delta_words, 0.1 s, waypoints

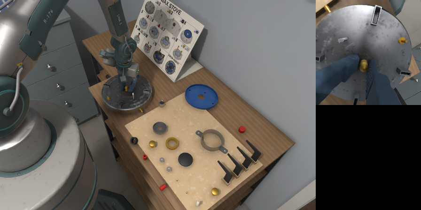R -156 833 763, -10 99 2, -96 -10 24, 21. Camera 893, 0 78 62, 100 1 0

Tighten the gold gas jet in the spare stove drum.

R right 0 tipaway 0 close 4
